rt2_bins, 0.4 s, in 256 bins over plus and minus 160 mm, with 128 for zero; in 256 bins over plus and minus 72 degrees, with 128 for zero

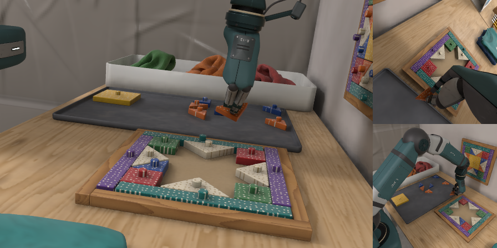R 620 23 883, -5 60 -80, -9 -80 -60, 2, tips 15 35 125, 16 59 125, 6 44 68. Base. Camera 586 -661 1033, -7 96 -28, 99 10 9

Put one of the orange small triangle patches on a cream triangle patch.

0 118 82 126 112 148 70 255 128 128 128 128 128 128 128 128 128 128 128 128
